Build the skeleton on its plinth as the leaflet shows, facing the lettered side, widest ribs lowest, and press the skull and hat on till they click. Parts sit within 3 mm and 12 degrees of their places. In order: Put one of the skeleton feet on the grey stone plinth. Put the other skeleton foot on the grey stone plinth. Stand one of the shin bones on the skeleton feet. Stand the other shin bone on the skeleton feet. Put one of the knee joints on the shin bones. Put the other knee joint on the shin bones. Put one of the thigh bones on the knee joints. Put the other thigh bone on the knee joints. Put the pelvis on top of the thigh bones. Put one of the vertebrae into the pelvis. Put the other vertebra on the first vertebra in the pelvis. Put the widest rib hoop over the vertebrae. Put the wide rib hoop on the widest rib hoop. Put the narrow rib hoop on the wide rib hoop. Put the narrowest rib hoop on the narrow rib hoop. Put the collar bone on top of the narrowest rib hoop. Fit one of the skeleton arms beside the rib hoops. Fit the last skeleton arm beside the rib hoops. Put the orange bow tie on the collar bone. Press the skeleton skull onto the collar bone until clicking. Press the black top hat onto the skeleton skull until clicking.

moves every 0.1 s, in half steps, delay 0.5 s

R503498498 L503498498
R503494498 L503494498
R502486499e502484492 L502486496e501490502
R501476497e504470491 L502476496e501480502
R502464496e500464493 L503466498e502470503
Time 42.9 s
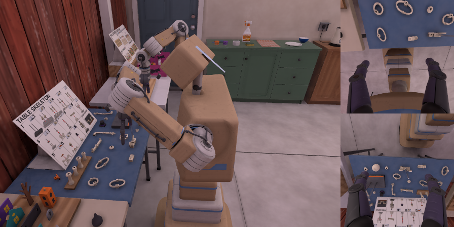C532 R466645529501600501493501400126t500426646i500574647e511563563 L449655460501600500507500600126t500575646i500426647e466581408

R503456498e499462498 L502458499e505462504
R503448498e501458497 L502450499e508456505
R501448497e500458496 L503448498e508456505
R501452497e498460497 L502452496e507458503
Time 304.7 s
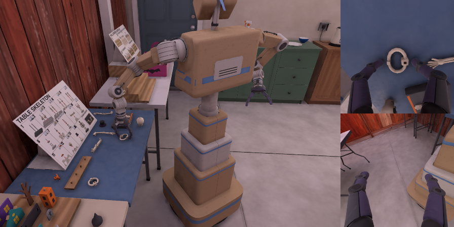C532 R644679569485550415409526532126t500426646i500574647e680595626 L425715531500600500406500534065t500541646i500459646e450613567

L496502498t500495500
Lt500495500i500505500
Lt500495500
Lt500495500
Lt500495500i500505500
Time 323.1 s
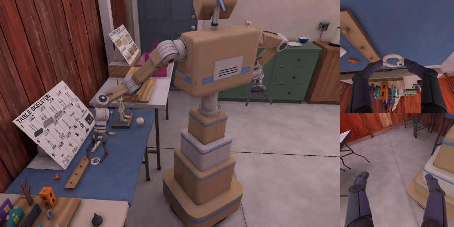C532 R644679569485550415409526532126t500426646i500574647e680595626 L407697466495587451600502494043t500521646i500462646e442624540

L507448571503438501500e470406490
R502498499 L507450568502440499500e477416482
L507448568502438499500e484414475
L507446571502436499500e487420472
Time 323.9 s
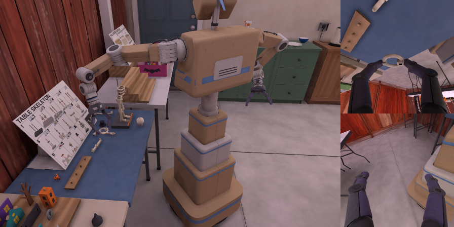C532 R644679569485550415409526532126t500426646i500574647e680595626 L411676499533590471565501576043t500521646i500462646e428588545

L509436582501426497500
L511436585501424494500
L510438584503426493500
L510436584504426495500
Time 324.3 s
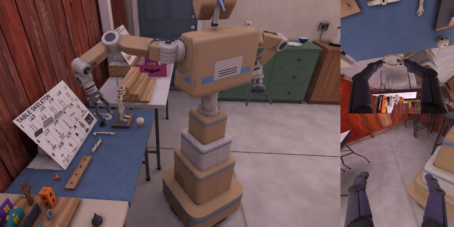C532 R644678569485550415409526532126t500426646i500574647e680595626 L412664517542590491520501598043t500521646i500462646e426571540

L511436585504428495500
L512438584502428496500
L514438586503428498500
L514442583504430500500
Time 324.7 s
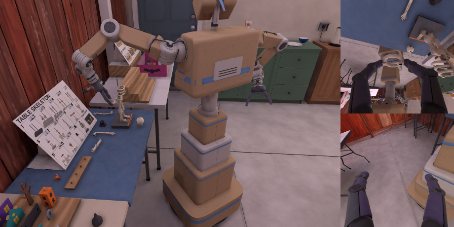C532 R644679569485550415409526532126t500426646i500574647e680595626 L413651535543589516464501593043t500521646i500462646e429555535

L512448580503432498500
L509464567502442499500
L505484549502456499500
L503502527502474499500
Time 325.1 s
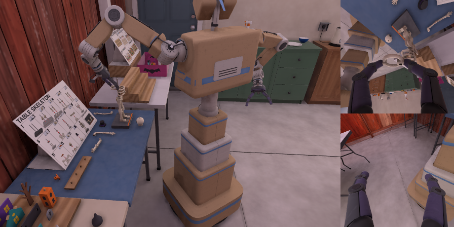C532 R644679569485550415409526532126t500426646i500574647e680595626 L414637555530587538420501560043t500521646i500462646e437539535

L500514512500488500500
L501518502
L502514499
L501506497
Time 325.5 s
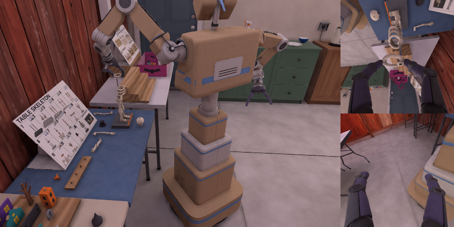C532 R644679569485550415409526531126t500426646i500574647e680595626 L416627573508586550401500514043t500521646i500462646e451527541

L501502497
hold
hold
hold
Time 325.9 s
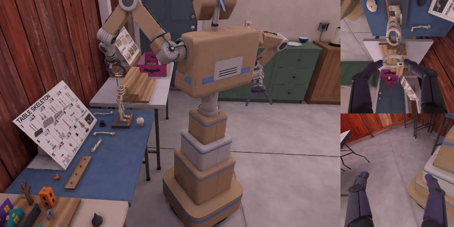C532 R644679569485550415409526532126t500426646i500574647e680595626 L416629577502587550400501502043t500521646i500462646e452527545

hold
hold
L500498496
hold
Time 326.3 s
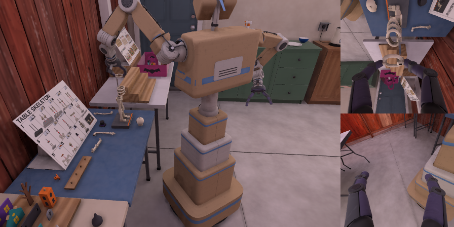C532 R644679569485550415409526532126t500426646i500574647e680595626 L416631577502586550400501502043t500521646i500462646e452528545

hold
L501500497
L501504497503500501500
L501506497
L501504497
L501502497
L499502498
L499502498
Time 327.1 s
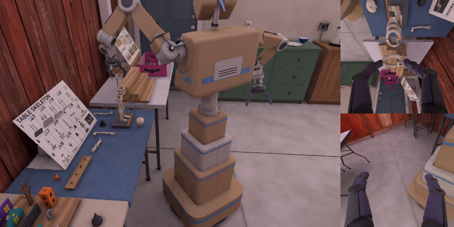C532 R644679569485550415409526532126t500426646i500574647e680595626 L416631576502586550400501502043t500521646i500462646e452528545

L501502497
L501504497
L502506499
L501506497
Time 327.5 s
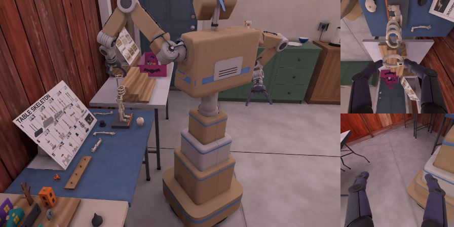C532 R644679569485550415409526532126t500426646i500574647e680595626 L416632576501586551400501502043t500521646i500462646e450529545

L501504497
L501502497
hold
hold
